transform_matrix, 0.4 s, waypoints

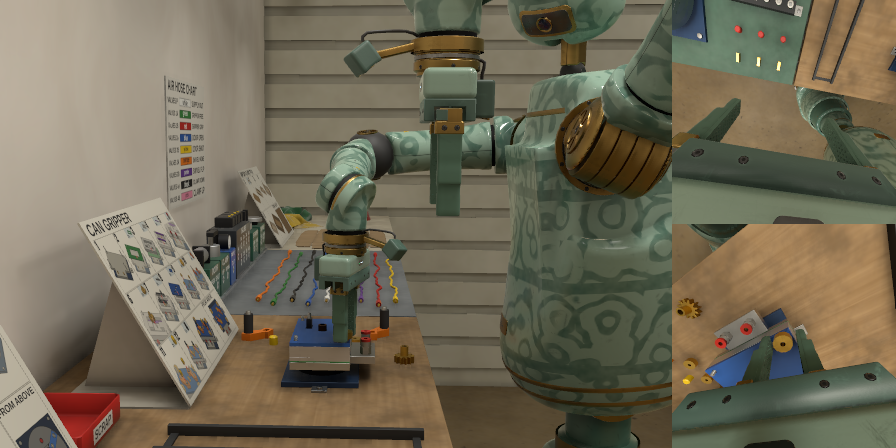R 397 47 90, 1 0 -100, 24 97 0, 32. L 275 414 325, 0 0 -100, 0 -100 0, 110. Base. Camera 324 1140 384, 8 -99 -12, -100 -8 0
right matrix: -0.972 0.237 0.005 0.397 0.237 0.972 0.004 0.047 -0.004 0.005 -1.000 0.090; gripper: 0.032
left matrix: 1.000 0.001 0.003 0.275 0.001 -1.000 0.000 0.414 0.003 0.000 -1.000 0.325; gripper: 0.110
base: 0.000 0.000 0.000

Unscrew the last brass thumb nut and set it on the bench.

right matrix: -0.446 0.895 0.006 0.396 0.895 0.446 0.003 0.047 0.000 0.006 -1.000 0.090
left matrix: 1.000 0.000 0.000 0.275 0.000 -1.000 0.000 0.413 0.000 0.000 -1.000 0.325
